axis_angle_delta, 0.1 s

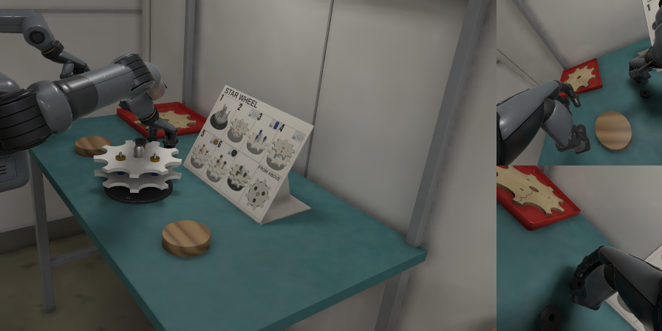R 647 126 892, 0 -1 -100, 100 1 0, 24, tips 16 26 123, 25 67 125, 6 67 124, -13 40 61. L 465 341 1068, 4 -13 -99, -97 -25 -1, 21, tips 17 -21 107, 26 -72 109, 6 -44 75, -13 -41 66. Base. Camera -216 -1130 1539, 65 64 -41, 72 -68 9

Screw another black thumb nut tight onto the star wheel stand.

right position: 0.0 0.0 3.8; rotation: -0.01 0.15 0.99 0.3; gripper: 1.0; thumb: 0.3 2.4 -0.8; index: -0.1 -1.4 -0.4; middle: 0.0 -1.2 -0.5; ring: 0.0 0.1 -0.3
left position: 0.0 0.0 0.0; gripper: 2.1; thumb: 0.0 0.1 0.0; index: 0.0 -0.1 0.0; middle: 0.0 0.0 0.0; ring: 0.0 0.0 -0.1
base: 0.0 0.0 0.0
